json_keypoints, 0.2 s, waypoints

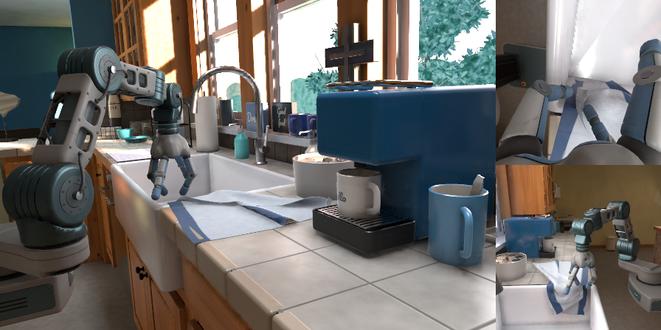R 460 166 30, 0 0 -100, 81 -59 0, 34, tips 0 -27 157, 123 0 138, 0 26 157, -124 0 138. Camera 174 -940 285, 42 89 -17, 90 -43 -5
{"arm": {"points": [459.8, 165.5, 149.7, 438.3, 181.4, 29.6, 482.0, 149.7, 29.7], "thumb": [0.0, -26.6, 157.0], "index": [123.4, 0.0, 138.2], "middle": [0.0, 26.4, 157.3], "ring": [-124.0, 0.0, 138.2]}}

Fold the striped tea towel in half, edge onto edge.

{"arm": {"points": [459.8, 165.6, 161.6, 438.3, 181.5, 41.5, 482.0, 149.7, 41.6], "thumb": [0.0, -25.9, 156.7], "index": [123.3, 0.0, 138.3], "middle": [0.0, 26.3, 157.1], "ring": [-124.2, 0.0, 137.7]}}
